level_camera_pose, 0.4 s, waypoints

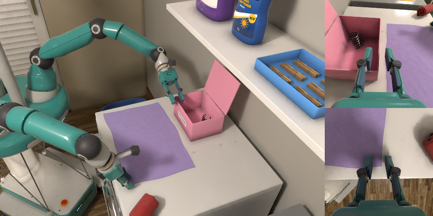R -117 796 550, 38 91 15, 36 0 -93, 27. L 62 707 885, 34 41 -85, -93 0 -37, 28. Camera 1665, 0 65 76, 100 0 0
R471699388538591515536500407027 L515677471534541415407500463028

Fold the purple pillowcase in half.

L516677471
